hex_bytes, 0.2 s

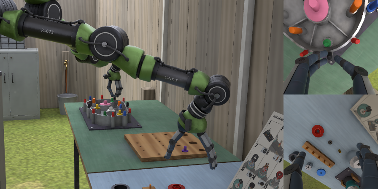R 160 434 1145, 0 100 -1, 90 0 -44, 126, tips 0 -75 146, 12 74 147, -12 74 147. L -151 477 2296, 4 100 -6, -73 7 68, 16, tips 0 17 145, 12 -16 147, -12 -16 147. Base. Camera 567, 1 20 98, 100 -3 0

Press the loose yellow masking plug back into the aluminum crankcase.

8008008008008008000008008008008008008008008008008097FA78B800800800DD8800800800800800800800800800800800800
